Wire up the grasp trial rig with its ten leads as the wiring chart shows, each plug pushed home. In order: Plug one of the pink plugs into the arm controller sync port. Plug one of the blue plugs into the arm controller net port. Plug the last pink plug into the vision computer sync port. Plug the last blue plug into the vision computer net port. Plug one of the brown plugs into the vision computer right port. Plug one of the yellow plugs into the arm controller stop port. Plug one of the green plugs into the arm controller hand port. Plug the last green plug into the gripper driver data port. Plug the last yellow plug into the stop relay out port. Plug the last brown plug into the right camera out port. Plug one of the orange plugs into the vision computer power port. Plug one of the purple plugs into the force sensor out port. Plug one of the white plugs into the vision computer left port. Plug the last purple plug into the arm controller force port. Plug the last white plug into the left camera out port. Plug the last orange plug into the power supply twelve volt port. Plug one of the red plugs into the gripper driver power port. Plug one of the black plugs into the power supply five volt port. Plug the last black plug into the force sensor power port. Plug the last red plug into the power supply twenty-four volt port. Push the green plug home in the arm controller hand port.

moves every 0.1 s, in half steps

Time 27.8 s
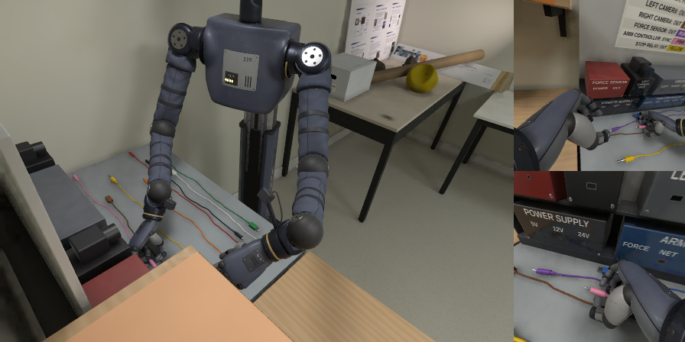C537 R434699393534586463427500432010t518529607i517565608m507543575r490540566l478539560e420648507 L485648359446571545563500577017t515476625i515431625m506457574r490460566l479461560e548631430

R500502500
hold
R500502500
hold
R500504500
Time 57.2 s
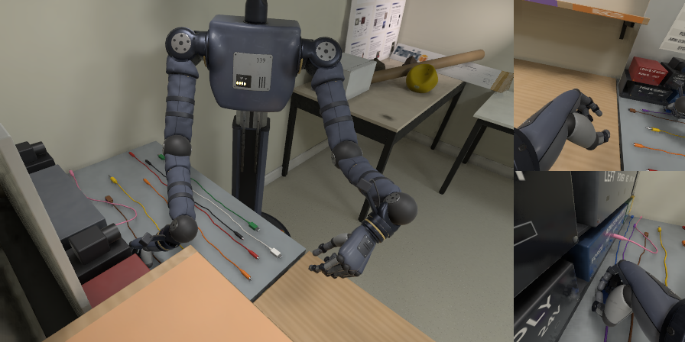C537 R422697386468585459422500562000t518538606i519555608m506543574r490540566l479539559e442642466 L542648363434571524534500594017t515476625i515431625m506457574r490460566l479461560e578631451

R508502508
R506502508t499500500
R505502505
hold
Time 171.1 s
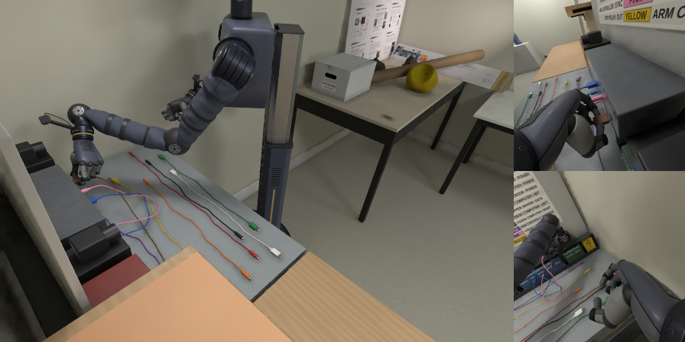C537 R422658545503550414400500496013t517527607i517567608m506543574r490540566l479539559e524644594 L370660438474589462428508568005t517468606i518440609m507456566r490458558l478459553e440641477

L500500500t501495497i501508496m500499498
Lm500499498r500499498
Li501508496l500500499
hold
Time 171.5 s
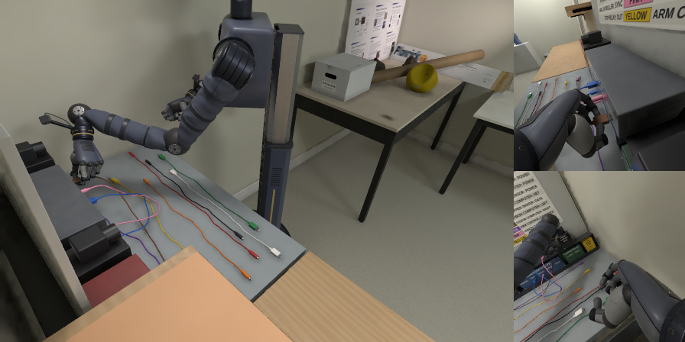C537 R422658545503550414400500496013t517527607i517567608m506543574r490540566l479539559e524644594 L370660438474589462428508569006t517468606i518440609m507455563r490457556l478458552e441641477

hold
hold
Lt501495498m500500499
L498500499t501494497
hold
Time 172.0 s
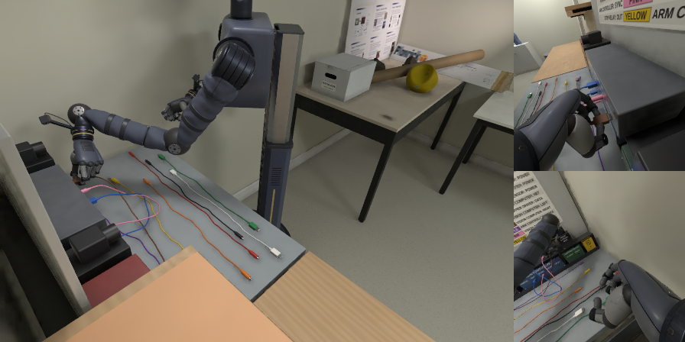C537 R422658545503550414400500496013t517527607i517567608m506543574r490540566l479539559e524644594 L370660438474589462428508569006t517468606i518440609m507455562r490457556l478458551e440641477

Lt501493497i502509496
L499500498t501492496i502511494
L497500497t501490496i502512494
Lt502489495i503513493
Lt502488494i503514492
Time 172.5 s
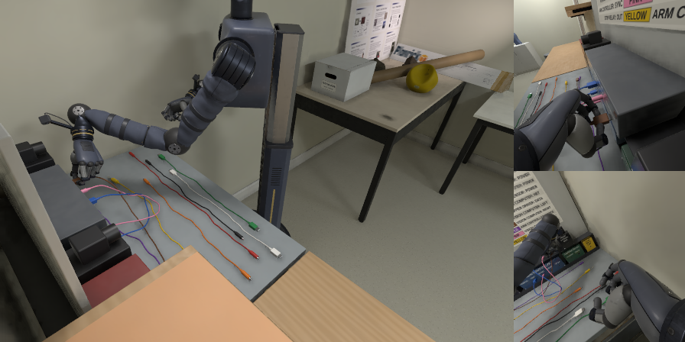C537 R422658545503550414400500496013t517527607i517567608m506543574r490540566l479539559e524644594 L370660438474589462428508568006t517468606i520440609m507455562r490457556l478458551e440641477

L497500497t502486493i503516491
hold
hold
L497500497
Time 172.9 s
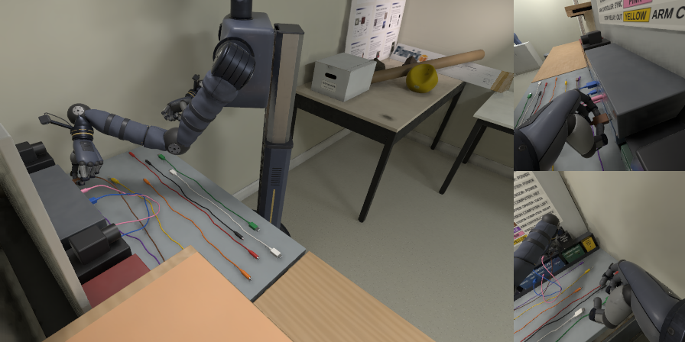C537 R422658545503550414400500496013t517527607i517567608m506543574r490540566l479539559e524644594 L369660438474589462428508568006t517468607i518440609m507455562r490457556l478458551e440641477

hold
L497502495
hold
hold
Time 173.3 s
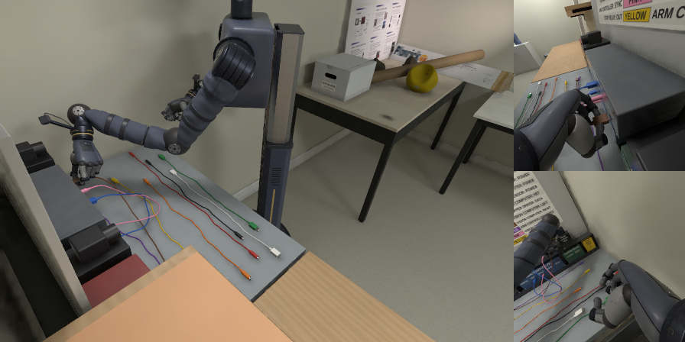C537 R422658545503550414400500496013t517527607i517567608m506543574r490540566l479539559e524644594 L369660438474589462428508569006t516468607i518440609m507455562r490457556l478458551e440641476

hold
L495500495
L493500494
hold
L493500494
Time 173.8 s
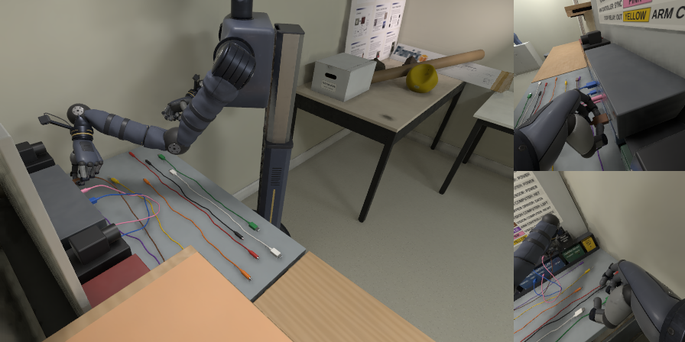C537 R423658545503550414400500496013t517527607i517567608m506543574r490540566l479539559e524644594 L369660437474589462428508568005t516468606i518440609m507455562r490457556l478458551e440641476

L492502492
Le495498486
L492500492
L490500491
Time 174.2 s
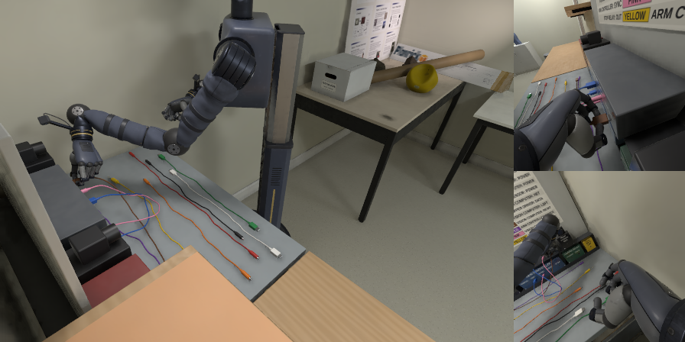C537 R423658545503550414400500496013t517527607i517567608m506543574r490540566l479539559e524644594 L369660437474589462428508569005t516468606i518440609m507455562r490457556l478458551e440641475

L490500491
L490500491
L489500489
hold
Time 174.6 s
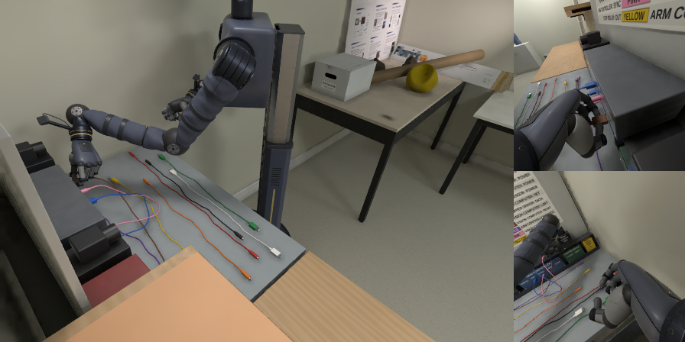C537 R423658545503550413400500496013t517527607i517567608m506543574r490540566l479539559e524644594 L369660437474589463428508568005t515467606i518439609m507455562r490457556l478458551e439640475

L489500489t505487493
L489500489
L488500491
hold
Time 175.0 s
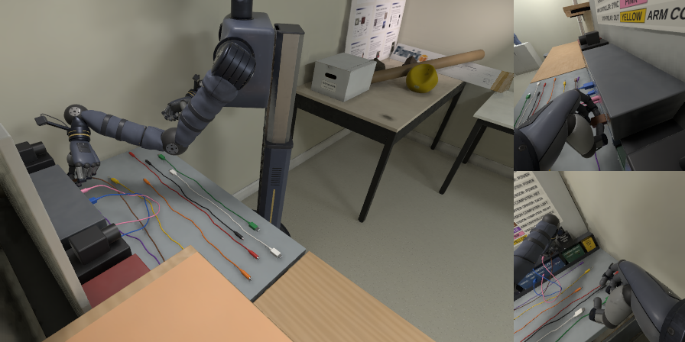C537 R423658545503550414400500496013t517527607i517567608m506543574r490540566l479539559e524644594 L368660436474589463428508569006t517468606i518440609m507455562r490457556l478458551e439640474

L492500492
L492500492498500499500e495498488
hold
hold
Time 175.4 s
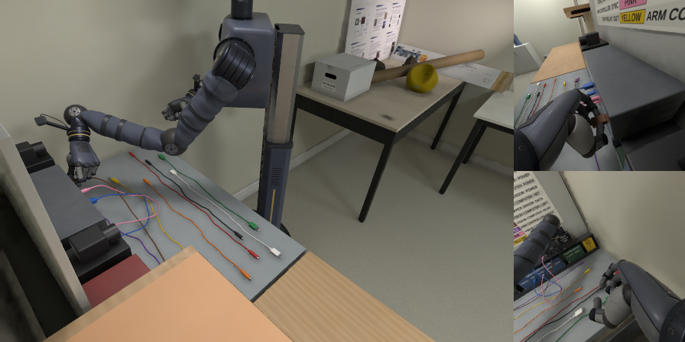C537 R423658545503550413400500496013t517527607i517567608m506543574r490540566l479539559e524644594 L367660436475589462428509568006t517468606i518440609m507455562r490457556l478458551e438640473

hold
L496500493
L497500495
L501500498
L502500501
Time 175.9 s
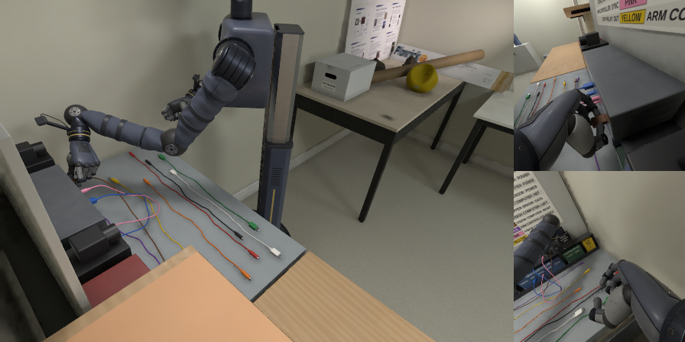C537 R422658545503550414400500496013t517527607i517567608m506543574r490540566l479539559e524644594 L368660436474589462428509569006t517468606i518440609m507455562r490457556l478458551e439640473

L504500501e503500511
L503500503
Lt502490496i502512493
Lt501489495i502513492
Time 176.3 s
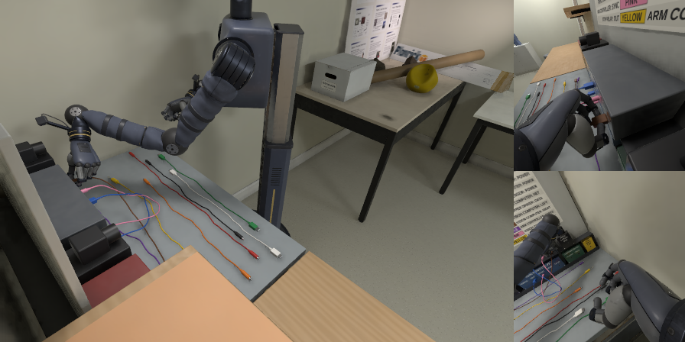C537 R422658545503550414400500496013t517527607i517567608m506543574r490540566l479539559e524644594 L368660436474589462428509569006t519468607i518440609m507455562r490457556l478458551e439640475

Lt502488494i503514491
Lt501486493i503515490
hold
Lt501488494i502514491
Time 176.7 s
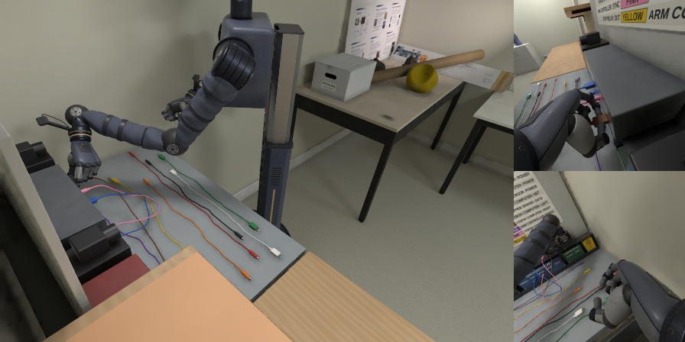C537 R422658545503550414400500496013t517527607i517567608m506543574r490540566l479539559e524644594 L368660436475589462428509568006t519468607i522440609m507455562r490457556l478458551e439640475

Lt501487493i500515490
Lt501486493
Lt502488494i502514492
Lt501487493i503514491
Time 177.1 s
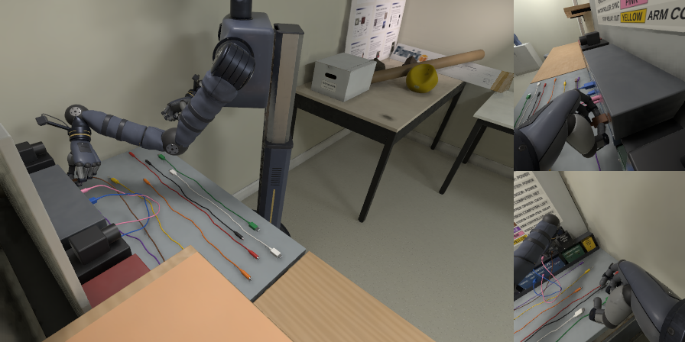C537 R422658545503550414400500496013t517527607i517567608m506543574r490540566l479539559e524644594 L368660436475589462428509569006t520468607i520440609m507455562r490457556l478458551e439640475

L502498501t501486493i503515491
L500498500t500488494
Lt501486493i499515490
Lt502488494i501514492
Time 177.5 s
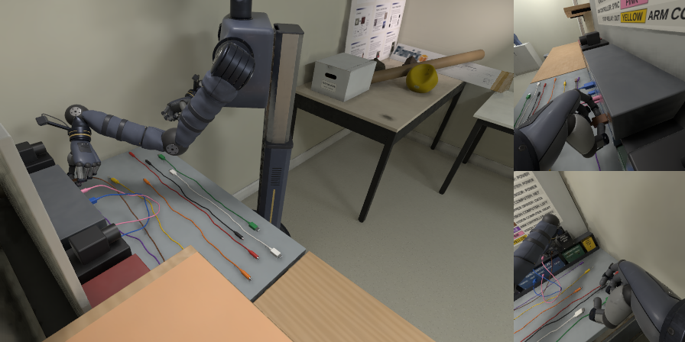C537 R422658545503550414400500496013t517527607i517567608m506543574r490540566l479539559e524644594 L368660436474589462428509569006t519468607i519440609m507455562r490457556l478458551e439640475

Lt501492496i501510494r500500499
Lt501491496i501511494
L502498501t500493497i500509495
Lt501491496i501510494
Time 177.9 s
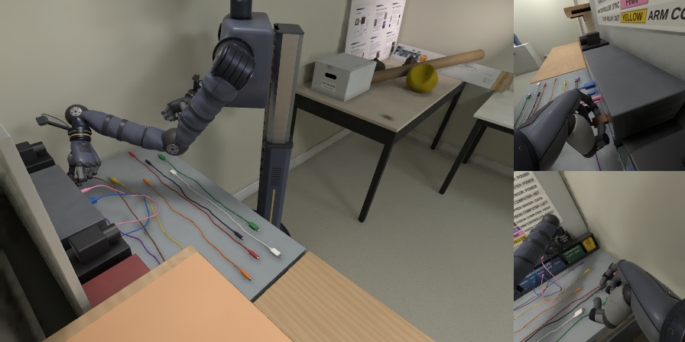C537 R422658545503550414400500496013t517527607i517567608m506543574r490540566l479539559e524644594 L368660436475589462428509569006t519469607i519440609m507455562r490457556l478458551e439640475

L503498503t501490495i502511494
L505498504t501488494i502512493
Lt500487493i502513492
L505500505t500485492i502515491
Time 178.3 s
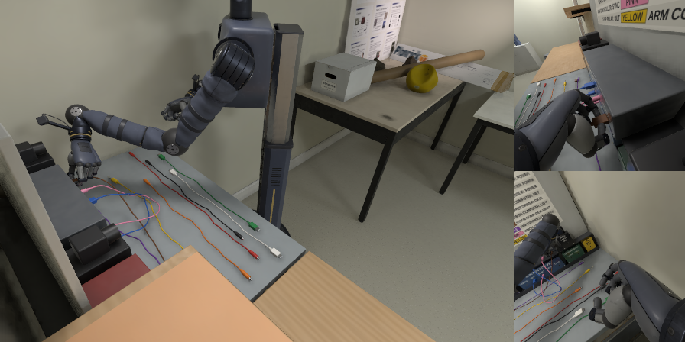C537 R422658545503550414400500496013t517527607i517567608m506543574r490540566l479539559e524644594 L368660436474589462428509569006t520469607i518441609m507455562r490457556l478458551e440640475

hold
Li503514491
hold
hold
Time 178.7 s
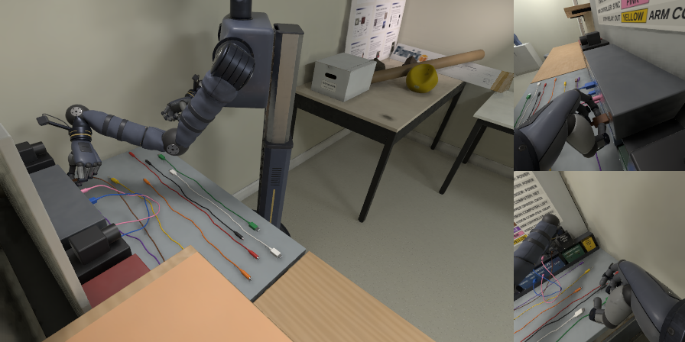C537 R422658545503550414400500496013t517527607i517567608m506543574r490540566l479539559e524644594 L368660436475589462428509569006t520469607i519441609m507455562r490457556l478458551e440640475

hold
hold
L501498502t500492497i501508496
L500498500t500501500i500501500
Lt500502500i500499500
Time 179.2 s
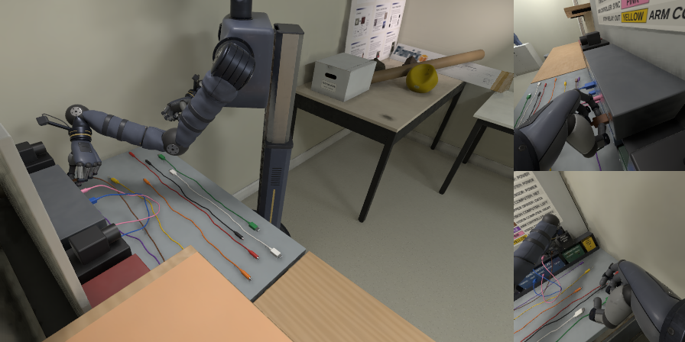C537 R422658545503550414400500496013t517527607i517567608m506543574r490540566l479539559e524644594 L368660436475589462428509568007t520469608i520440609m507455562r490457556l478458551e439640475

L500500500t500503500i499497500
Lt500504500i500496499
Lt499507501i499492499m500501503r500501502l500500501
Lt498503499i498493499m500501506r500502506l500500503
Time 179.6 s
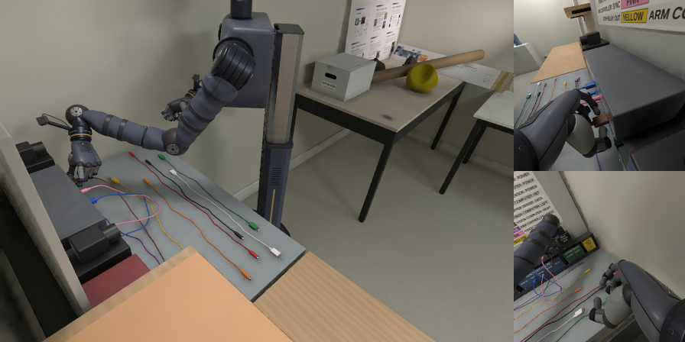C537 R422658545503550414400500496013t517527607i517567608m506543574r490540566l479539559e524644594 L368660436475589462428509568016t519475608i519434608m507456564r490458557l478458552e439640475

Li498496499r500501504l501501503
L498500499m500500506r500503504l501502505
Lm500500506r500501505l501501503
Lt499499500l500500503
